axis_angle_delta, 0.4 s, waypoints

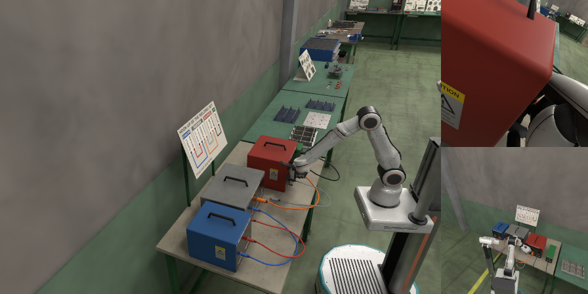R 547 -192 60, 17 -8 -98, -27 -96 3, 3, tips 24 49 153, 26 82 155, 9 64 88, -14 61 79, -32 59 72. Base. Camera 798 1454 1318, 10 -85 -52, -99 -10 -3

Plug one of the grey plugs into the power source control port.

position: 0.1 0.0 0.1; rotation: 0.07 0.38 0.92 0.2; gripper: 0.7; thumb: -0.1 -0.3 0.0; index: -0.1 0.3 0.1; middle: 0.0 0.0 -0.1; ring: 0.0 0.0 -0.1; little: 0.1 0.1 -0.1
base: 0.0 0.0 0.0
